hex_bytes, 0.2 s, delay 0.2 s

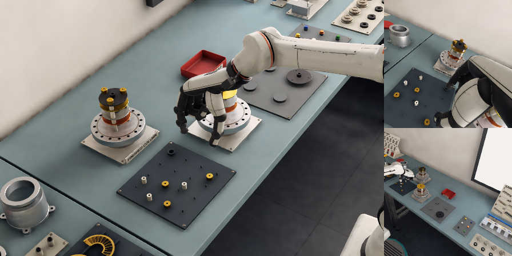R -38 952 1079, -16 96 -22, -81 0 59, 45, tips 21 17 177, 21 106 178, 8 62 105, -14 57 94, -30 55 85. Base. Camera 1079, -3 66 75, 100 5 0

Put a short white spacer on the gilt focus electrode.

8957CC9D37FB8AD807D5580085D8018017F1801800800800800800800800800800800800800
